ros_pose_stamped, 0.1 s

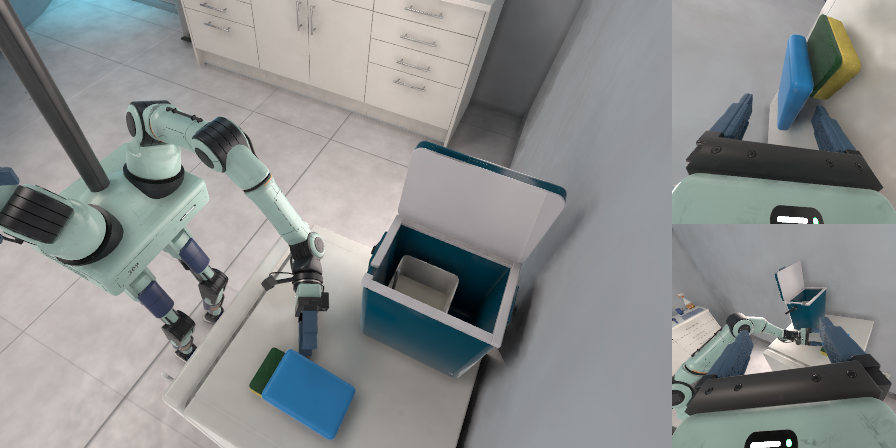R 193 -252 446, 76 64 -13, 64 -77 -6, 94. L 591 -108 61, 48 -86 -19, -21 10 -97, 84. Camera 761 -360 877, -26 55 -79, 89 45 3
right_pose: {position: {x: 0.1934, y: -0.2518, z: 0.4457}, orientation: {x: -0.713, y: -0.237, z: -0.613, w: 0.245}}
right_gripper: {position: 0.0940}
left_pose: {position: {x: 0.5908, y: -0.1078, z: 0.0607}, orientation: {x: -0.244, y: 0.733, z: -0.624, w: 0.119}}
left_gripper: {position: 0.0840}

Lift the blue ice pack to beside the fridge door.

right_pose: {position: {x: 0.1935, y: -0.2519, z: 0.4457}, orientation: {x: -0.713, y: -0.237, z: -0.613, w: 0.245}}
left_pose: {position: {x: 0.6009, y: -0.1268, z: 0.0576}, orientation: {x: -0.245, y: 0.732, z: -0.624, w: 0.120}}
